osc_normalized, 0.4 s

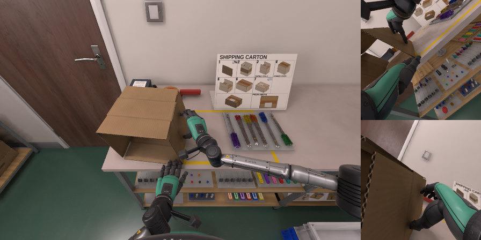R 532 -16 915, 61 38 -70, 73 10 68, 83, tips 15 -2 125, 21 97 125, 4 96 125, -13 96 122, -27 95 107. L 307 24 787, 23 -4 -97, -96 15 -24, 29, tips 55 -104 74, 27 -143 98, 5 -153 102, -18 -145 97, -40 -120 89. Base. Head 0 45. Camera 94 0 1417, 69 0 -73, 0 -100 0

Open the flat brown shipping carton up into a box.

[-0.002, 0.000, 0.000, 0.000, 0.000, 0.000, -0.75, 0.000, 0.000, 0.000, 0.000, 0.000, 0.000, 0.000, 0.000, 0.000, 0.000, 0.000, 0.000, 0.000, 0.000, 0.000, 0.003, 0.027, 0.059, 0.000, 0.000, 0.000, 0.75, 0.000, 0.000, 0.000, 0.001, -0.003, -0.009, 0.000, 0.005, 0.007, 0.000, 0.000, 0.000, 0.000, 0.000, 0.000, 0.000, 0.000, 0.000, 0.000, 0.000]
